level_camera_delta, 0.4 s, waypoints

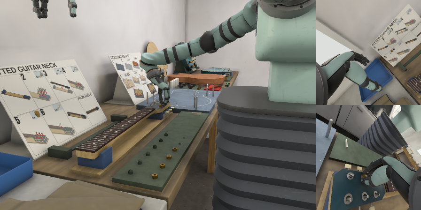R 23 271 1157, -1 100 0, 58 0 -82, 8, tips 13 29 105, 20 49 105, 5 50 104. L -227 -61 632, 0 100 0, 94 0 -34, 70, tips 12 2 105, 18 -80 105, 3 -81 105. Base. Camera 329, 0 24 97, 100 0 0

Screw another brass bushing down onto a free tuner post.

R501500499500559499492t501506498i499496499m500499500 L500500500t500500500i500500500m500500500 B500500500
